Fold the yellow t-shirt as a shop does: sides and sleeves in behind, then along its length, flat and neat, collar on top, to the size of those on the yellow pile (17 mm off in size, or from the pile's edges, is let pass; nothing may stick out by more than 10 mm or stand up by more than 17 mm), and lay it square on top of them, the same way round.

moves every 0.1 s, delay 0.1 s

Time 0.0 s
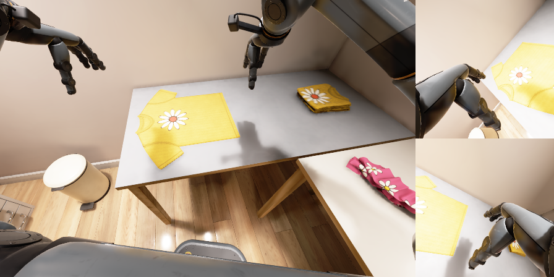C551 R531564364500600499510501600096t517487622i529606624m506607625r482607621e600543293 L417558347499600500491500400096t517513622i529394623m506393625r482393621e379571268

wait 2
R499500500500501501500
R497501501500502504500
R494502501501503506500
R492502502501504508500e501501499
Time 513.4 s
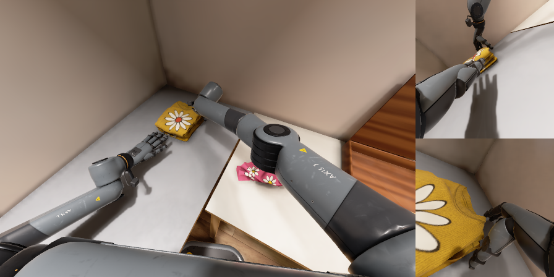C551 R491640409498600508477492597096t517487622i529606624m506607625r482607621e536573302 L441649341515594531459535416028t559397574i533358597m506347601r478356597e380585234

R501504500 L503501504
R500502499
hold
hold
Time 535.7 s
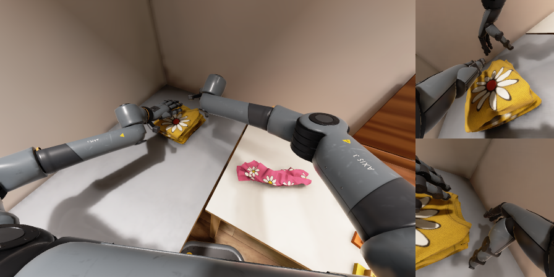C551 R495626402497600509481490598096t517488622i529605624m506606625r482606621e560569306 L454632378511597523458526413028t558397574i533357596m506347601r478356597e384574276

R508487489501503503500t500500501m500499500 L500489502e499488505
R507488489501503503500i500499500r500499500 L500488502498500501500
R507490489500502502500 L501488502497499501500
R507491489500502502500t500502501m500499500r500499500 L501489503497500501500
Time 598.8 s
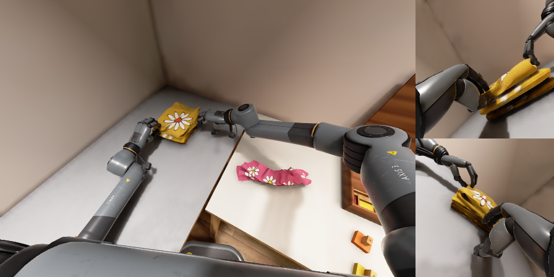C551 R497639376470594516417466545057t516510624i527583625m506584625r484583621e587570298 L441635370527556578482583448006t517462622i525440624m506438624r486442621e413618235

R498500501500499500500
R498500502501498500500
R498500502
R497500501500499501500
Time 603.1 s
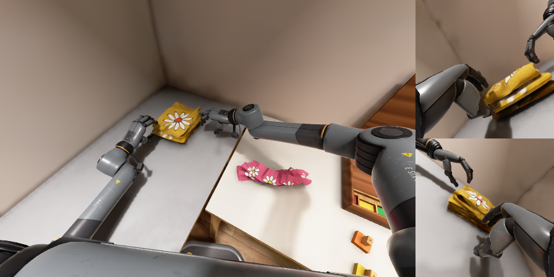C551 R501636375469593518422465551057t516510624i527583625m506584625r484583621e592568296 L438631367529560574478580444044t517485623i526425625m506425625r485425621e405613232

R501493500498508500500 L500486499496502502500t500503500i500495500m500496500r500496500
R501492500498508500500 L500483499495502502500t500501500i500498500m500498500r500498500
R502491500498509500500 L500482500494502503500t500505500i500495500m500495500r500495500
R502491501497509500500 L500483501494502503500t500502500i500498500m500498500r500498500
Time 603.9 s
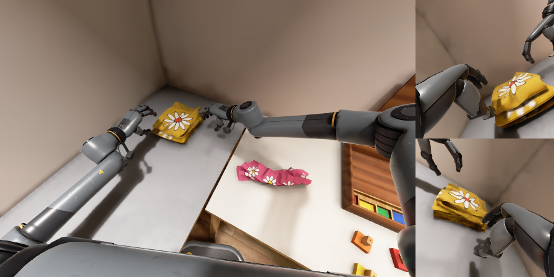C551 R502629376474595519438468572057t516510624i527583625m506584625r484583621e593555298 L438621366528573563471569434059t516491624i527416625m506415625r484415621e389600237

R501488501497512500500 L503500502494501502500t500507500i501493500m500493500r499493500
R501488502497513500500 L503501503494501502500t500502500i500498500m500498500r500498500
R501488502497513500500e490475504 L504500504495501503500t500507500i501493500m500493500r499493500
R501488501497514500500e489477504 L505501504495501503500t501503500i500498500m500498500r500498500
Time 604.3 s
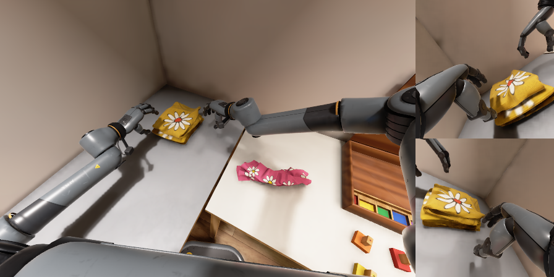C551 R503624376477595520452472583057t516510624i527583625m506584625r484583621e590546300 L439620367526578556467562429069t516496624i527410625m506410625r484410621e384593242

R501487502497514500500e489478503 L506502505494501503500t501508500i501493500m500493500r499493500
R501487502497515501500e488480503 L506504506494501503500t500503500i500497500m500497500r500497500
R501487502497515501500e488480502 L507505506494501503500t500507500i501493500m500492500r499492500e495486518
R501486502497515500500 L507507506494501503500t500503500i500497500m500497500r500497500e496488518
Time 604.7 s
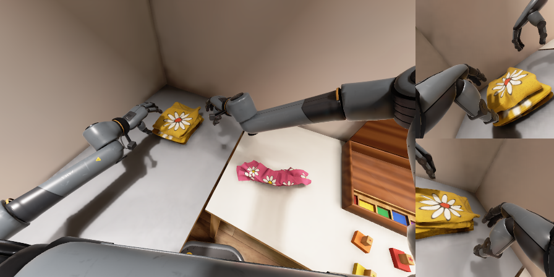C551 R503619377480596520472475593057t516510624i527583625m506584625r484583621e586536301 L441622369524584549463554424082t517503624i528404625m506404625r483404621e381588249

R501485502497516500500 L507509507495500503500t500507498i501494499m500492499r499492500e499492518
R501487501497515500500 L507510507495500502500t500507498i501493498m500492499r499493500e501495517
R500491501498510500500 L505505504
L502502501499500501500m500497500
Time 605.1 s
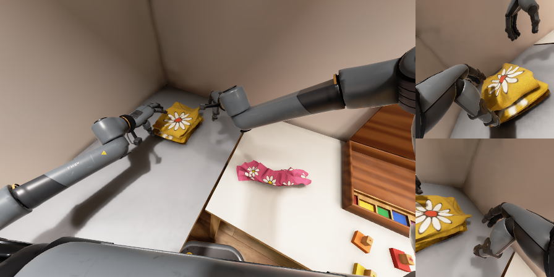C551 R504613378484597519494480598057t516510624i527583625m506584625r484583621e581529301 L444626372521589542461546420096t517509623i529397624m506396624r482396622e381584256

hold
hold
hold
hold
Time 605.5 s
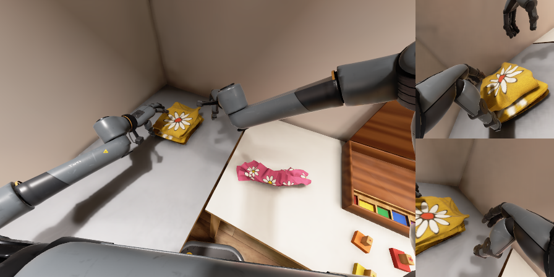C551 R504613378485597519497480598057t516510624i527583625m506584625r484583621e580528301 L445627372520589541461545420096t516513622i529394623m506393624r482393621e381584257

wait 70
L500498500
L501492500
L502484500
L503481500
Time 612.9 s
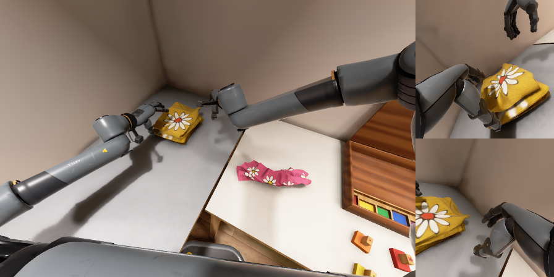C551 R504613378485597519497480598057t516510624i527583625m506584625r484583621e580528301 L445624372520589541461545420096t516513622i529394623m506393624r482393621e381584257

L505482500
L506485500
L508486500
L508489500
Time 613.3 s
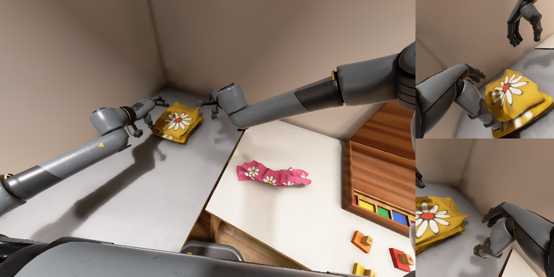C551 R504613378485597519497480598057t516510624i527583625m506584625r484583621e580528301 L447617372520589541461545420096t516513622i529394623m506393624r482393621e379580258

L509491501
L511493502
L514495504
L518496506
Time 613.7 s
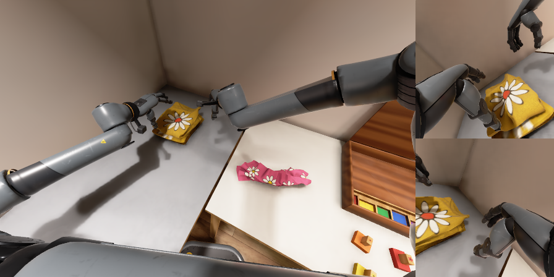C551 R504613378485597519497480598057t516510624i527583625m506584625r484583621e580528302 L451614373520589541461545420096t516513622i529394623m506393624r482393621e380579261

L521496508
L525497510
L528497512
L531498514
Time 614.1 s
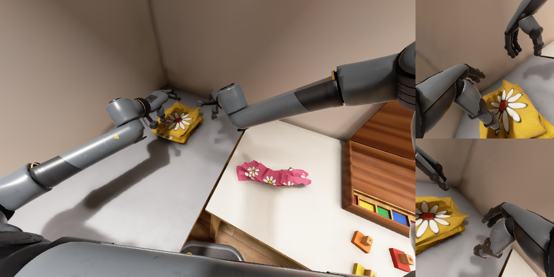C551 R504613378485597519497480598057t516510624i527583625m506584625r484583621e580528302 L461612377520589541461545420096t516513622i529394623m506393624r482393621e384584268

L530498513
L519499508500501500500
L506500502
hold
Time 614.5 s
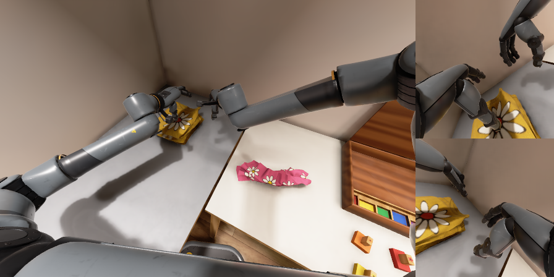C551 R504613378485597519497480598057t516510624i527583625m506584625r484583621e580528301 L471612381520589541460545420096t517513622i529394623m506393624r482393621e391589276

hold
hold
hold
Lt505497501i500498499m500499500
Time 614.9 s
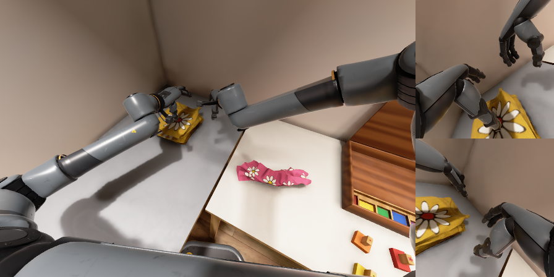C551 R504613378485597519497480598057t516510624i527583625m506584625r484583621e580528301 L471612381520589541460545420096t517513622i529394623m506393624r482393621e392589277

Lt534476502i501488494m500492499r500497499
Lt557446490i502479488m500479495r499488496
Lt554420470i503473481m500468488r497473486
Lt518411454i503476480m500470484r497470480
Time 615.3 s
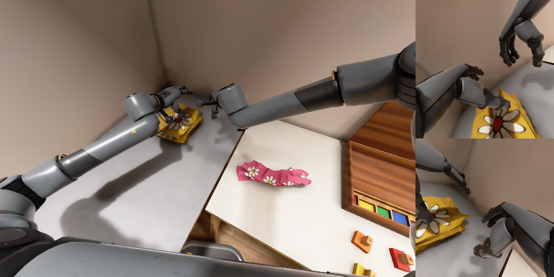C551 R504613378485597519497480598057t516510624i527583625m506584625r484583621e580528302 L471612381520589541460545420085t563480620i531378615m506379622r481385619e392589276

Lt489433461i502485486m500477484r498480485
Li501492491m500487489r499490491
Lt485487494m500492493r499494493
Lt490494498
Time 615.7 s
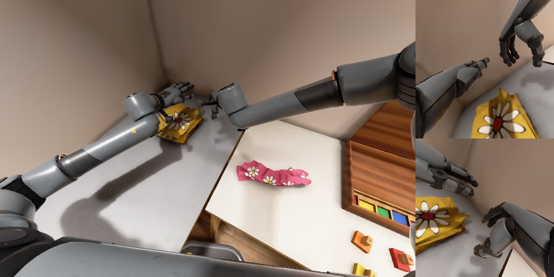C551 R504613378485597519497480598057t516510624i527583625m506584625r484583621e580528301 L471612381520589541460545420030t565401576i533359598m506350604r479359601e392589276

L500506500498500498500
L500517501496502496500
L500525502495504494500e499498500
L500526502494504493500e499497501
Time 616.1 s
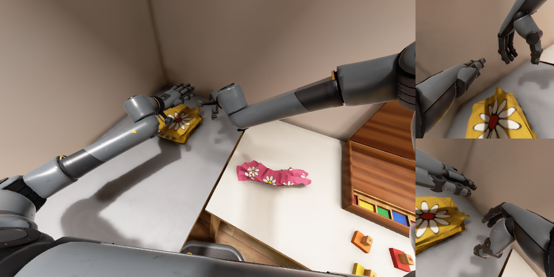C551 R504613378485597519497480598057t516510624i527583625m506584625r484583621e580528302 L471617382525590537460544419028t558397574i533358596m506347602r478356597e392590276

L500524501494503493500t501500500e499498502
L501524501495504494500
L501522501496503495500t499500500
L500520501496503495500t497499500
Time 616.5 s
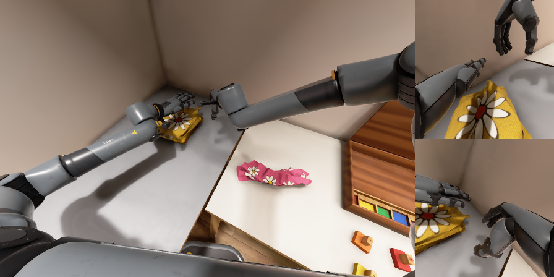C551 R504612378485597519497480598057t516510624i527583625m506584625r484583621e580528301 L472627382535589528460541418029t560398574i533358596m506347602r478356597e391588277

L500520501496503495500
L500518502497502496500t496498500
L500516501498501497500t500500499
L501513500499501498500
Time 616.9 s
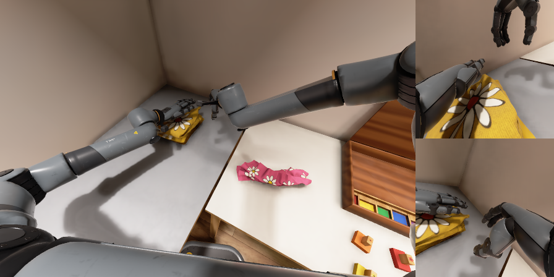C551 R504612378485597519497480598057t516510624i527583625m506584625r484583621e580528301 L472636382542588522459539417027t557396574i533358596m506347602r478356597e392587280

L501511500t499499500i500501501
L500510500t494498500
L500509500t498499500i500501501
L500509500i500499500
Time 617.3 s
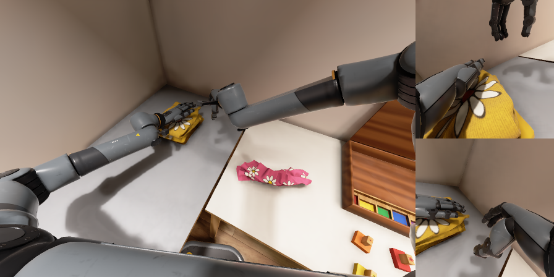C551 R504612378485597519497480598057t516510624i527583625m506584625r484583621e580528301 L472640382543588521459539418026t555396574i533358597m506347602r478356597e393588280

L500508500
L500507500
L500506500
L500506500
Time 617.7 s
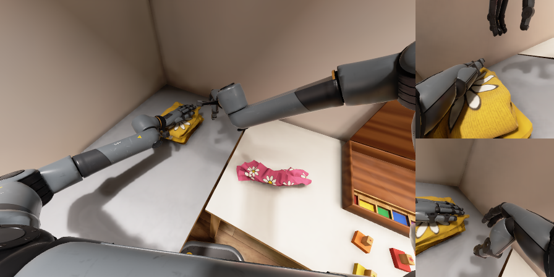C551 R504612378485597519497480598057t516510624i527583625m506584625r484583621e580528301 L472644382543588521459539418028t558396574i533357597m506347602r478356597e394589280

L500505500501500499500
L500505500
L500505500
L500505500
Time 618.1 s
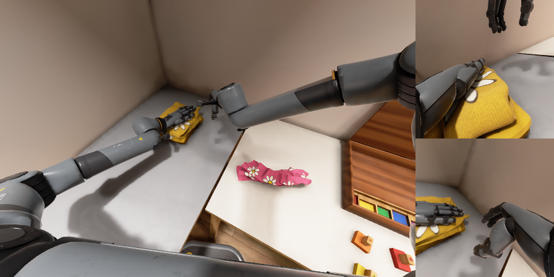C551 R504612378485597519497480598057t516510624i527583625m506584625r484583621e580528301 L472646382544587521460540418028t558396574i533357597m506347602r478356597e395591280

L500504500501500500500
L500504500501499501500
L501504500502498502500
L501504500503498504500
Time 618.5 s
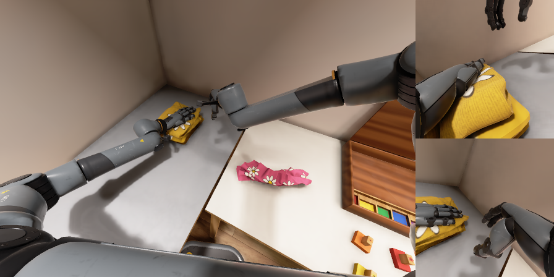C551 R504612378485597519497480598057t516510624i527583625m506584625r484583621e580528301 L472648382543587523460541418028t558396574i533357597m506347602r478356597e396593279

L501504500503498505500
L501503500503497506500
L501504500504497506500
L501503500504497506500
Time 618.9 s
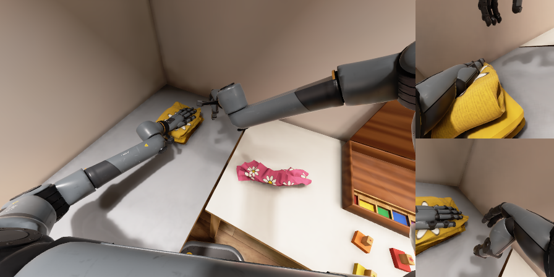C551 R504612378485597519497480598057t516510624i527583625m506584625r484583621e580528301 L473649383535589528460542418028t558396574i533357597m506347602r478356596e400600276

L500503500503496507500
L500503500503496506500
L501503500503497505500t501500500
L501502500502498504500
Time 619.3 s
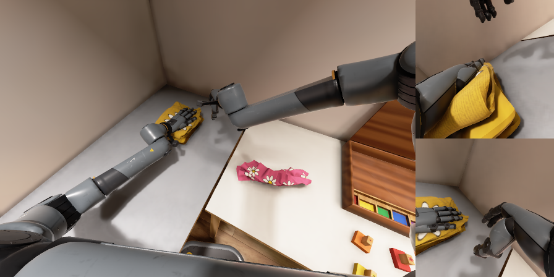C551 R504612378485597519497480598057t516510624i527583625m506584625r484583621e580528301 L472651383526590535460542419028t557396574i533357596m506347602r478356596e405606272

L500502500t501501501i500501500
L500502500501500501500t502501501
Lt501501501
hold
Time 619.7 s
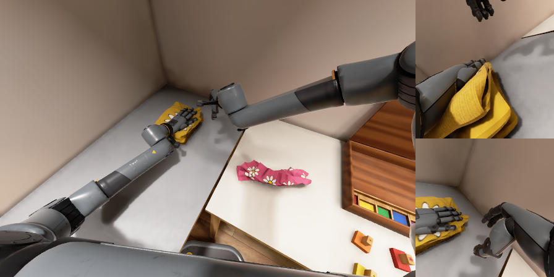C551 R504612378485597519497480598057t516510624i527583625m506584625r484583621e580528302 L472651383523590537460543419029t560398574i533358596m506347602r478356596e407609270

L500502500500499501500t501500500
Lt500500499
hold
hold
